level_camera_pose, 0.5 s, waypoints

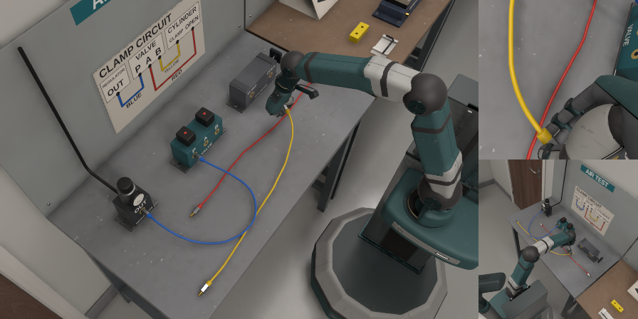R 139 1163 925, 37 83 42, -77 52 -36, 11, tips 15 33 124, 21 58 126, 4 58 125. Base. Camera 1238, -1 85 53, 100 1 0
R535791481537583542423552464011t500500500i500500500m500500500 B500500500

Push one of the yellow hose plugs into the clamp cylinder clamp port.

R524794489532580551449560438000t501520493i499485494m500494497
